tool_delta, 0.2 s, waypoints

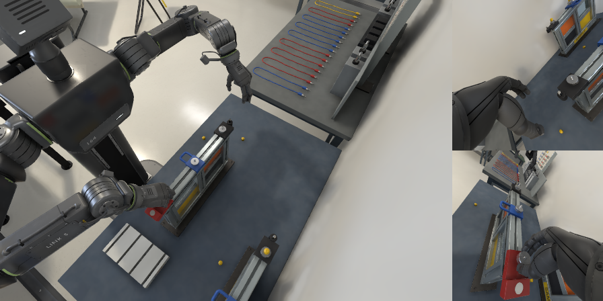R -176 683 237, 0 100 3, 90 -1 43, 22, tips 13 22 104, 20 56 105, 5 57 106, -9 36 48, -18 35 44. L 55 622 602, 0 100 0, -72 0 69, 62, tips 13 -2 104, 20 -76 105, 5 -77 105, -8 -33 56, -18 -33 50. Base. Camera 965, 2 86 51, 100 -2 0

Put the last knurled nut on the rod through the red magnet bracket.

R500500509499500551485t500507499i500497499m500494498r500500499l500500500 L500500500500500500500t500501500m500500500r500500500l500500500 B500499501
